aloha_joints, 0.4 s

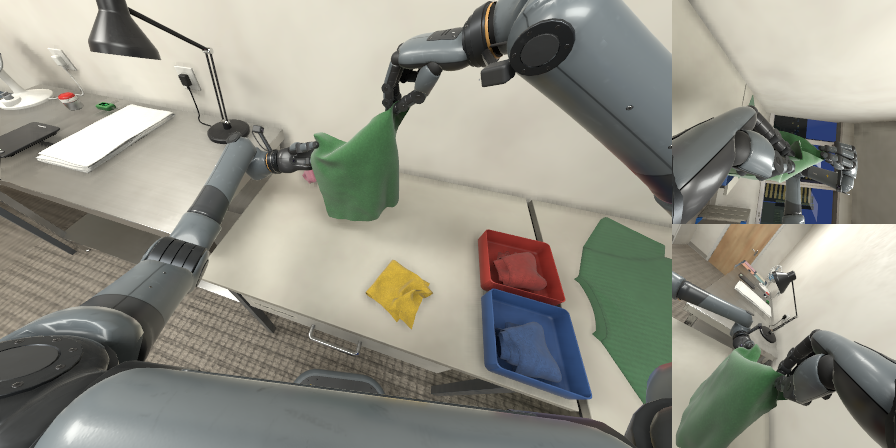R joints 62 65 -30 122 84 -64 8, 557 -59 1225, 28 17 -95, 48 83 29, 0, tips 19 46 121, 24 56 124, 6 45 123, -14 43 56. L joints 40 27 -7 59 137 -91 53, 603 101 1104, -51 -58 64, -48 81 35, 0, tips 16 -37 125, 24 -52 125, 6 -49 124, -14 -43 56. Torso joints 671. Base. Head 6 52. Camera 125 8 1419, 61 6 -79, 10 -99 0
[0.702, 0.463, -0.121, 1.037, 2.391, -1.583, 0.919, 0.00, 0.016, -0.037, 0.125, 0.024, -0.052, 0.125, 0.006, -0.049, 0.124, -0.014, -0.043, 0.056, 1.078, 1.131, -0.532, 2.129, 1.467, -1.111, 0.140, 0.00, 0.019, 0.046, 0.121, 0.024, 0.056, 0.124, 0.006, 0.045, 0.123, -0.014, 0.043, 0.056, 0.671, 0.000, 0.000, 0.000, 0.104, 0.908]

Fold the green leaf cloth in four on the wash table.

[0.656, 0.488, -0.075, 1.108, 2.362, -1.533, 0.799, 0.00, 0.023, -0.080, 0.102, 0.022, -0.028, 0.114, 0.006, -0.032, 0.113, -0.013, -0.042, 0.057, 1.059, 1.147, -0.597, 2.217, 1.257, -1.130, 0.454, 0.00, 0.022, 0.074, 0.105, 0.022, 0.037, 0.116, 0.006, 0.031, 0.113, -0.013, 0.043, 0.056, 0.671, 0.000, 0.000, 0.000, 0.102, 0.907]
